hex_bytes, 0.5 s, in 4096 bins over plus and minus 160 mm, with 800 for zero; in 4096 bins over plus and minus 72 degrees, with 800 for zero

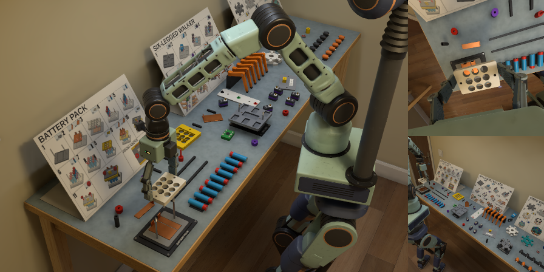R -119 1027 1094, 0 100 0, 52 0 85, 109. Base. Camera 1173, 0 61 79, 100 -1 0

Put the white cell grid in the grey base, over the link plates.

71667791A8017FB7F6479800800800
